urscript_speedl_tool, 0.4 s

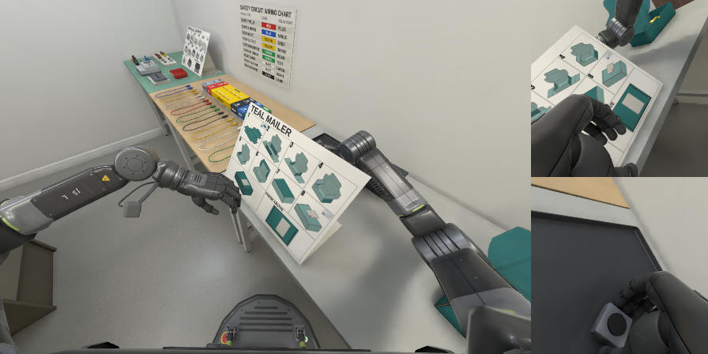R 265 508 497, 0 100 0, 23 0 97, 52, tips 15 13 125, 21 81 126, 4 80 126, -12 80 121, -27 82 109. L -111 415 251, 26 96 -1, -96 26 1, 38, tips 15 -20 124, 21 -73 125, 4 -73 125, -12 -73 121, -28 -75 109. Base. Camera 1382, 0 75 67, 100 0 0

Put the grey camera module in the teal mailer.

speedl(in_tool([0.000, 0.000, 0.000, 0.00, 0.00, 0.00]), a=5) # right
rq_move(153) # right
set_thumb([0.000, 0.012, 0.000]) # right
set_index([0.000, -0.021, 0.000]) # right
set_middle([0.000, -0.022, 0.000]) # right
set_ring([0.000, -0.018, 0.000]) # right
set_little([-0.001, -0.015, 0.000]) # right
speedl(in_tool([0.000, 0.000, 0.000, 0.00, 0.00, 0.00]), a=5) # left
rq_move(154) # left
set_thumb([0.000, 0.000, 0.000]) # left
set_index([0.000, 0.000, 0.000]) # left
set_middle([0.000, 0.000, 0.000]) # left
set_ring([0.000, 0.000, 0.000]) # left
set_little([0.000, 0.000, 0.000]) # left
set_base([0.000, 0.000, 0.000])
